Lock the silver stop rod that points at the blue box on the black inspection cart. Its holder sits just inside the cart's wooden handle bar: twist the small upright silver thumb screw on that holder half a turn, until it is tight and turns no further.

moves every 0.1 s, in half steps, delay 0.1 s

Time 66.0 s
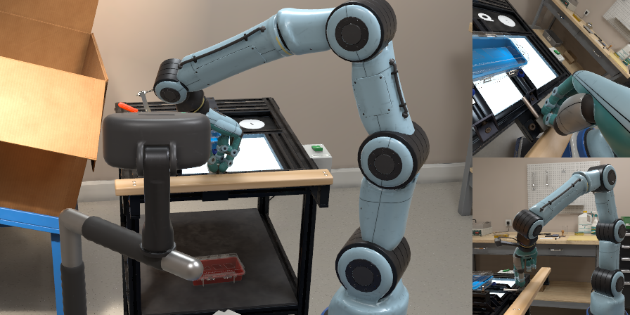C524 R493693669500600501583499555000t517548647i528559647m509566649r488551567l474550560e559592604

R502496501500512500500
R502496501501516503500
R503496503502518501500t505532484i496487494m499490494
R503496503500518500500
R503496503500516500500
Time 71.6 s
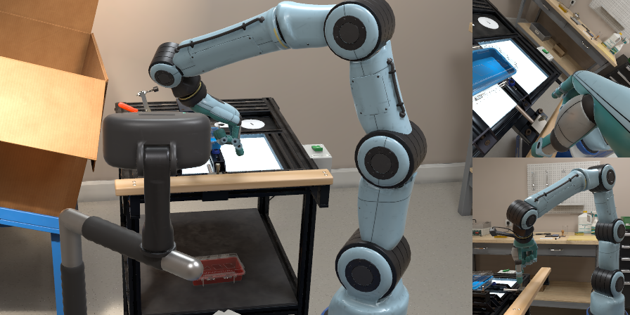C524 R493685669500600501590500543066t518499648i518612651m507552588r488548578l474546571e559592604

R501500498500488500500t500510500i500494499
R501500498500486500500t500510499i500493499
R501500498500486500500t500510500i500491500
R500500500500486500500t500510500i500490500
R500500500500486500500t500510500i500489500
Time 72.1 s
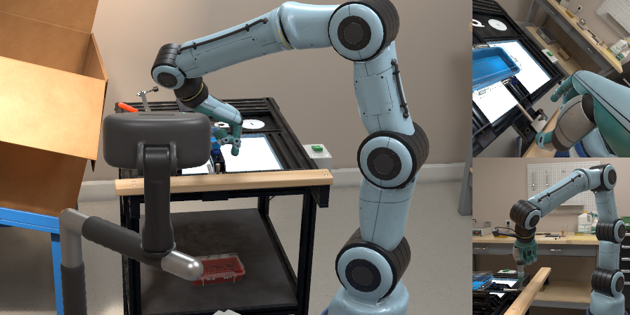C524 R493685669500600501586499550044t518514648i518600649m507552588r488548578l474546571e560592603

R500500500500484500500t500509500i500489500
R500500500500484500500t500509500i500489500
R502500501500484500500t500509500i500489500
R502500501500486500500t500510500i500489500
R502500501500486500500t500510500i500489500
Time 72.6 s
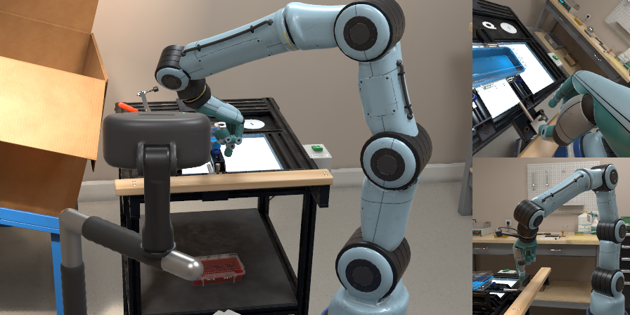C524 R493685669500600501581499559021t518528648i518584650m507552588r488548578l474546571e563591602

R502500501500486500500t500503500i500494500
R502500501500484500500t500504500i500495500
R500500500500484500500t500502499i500495499
R500500500500484500500t501511497i502487496m500500498r500500498l501501498
R500500500500486500500t500501500i500499500m500500501r500500501l501500500
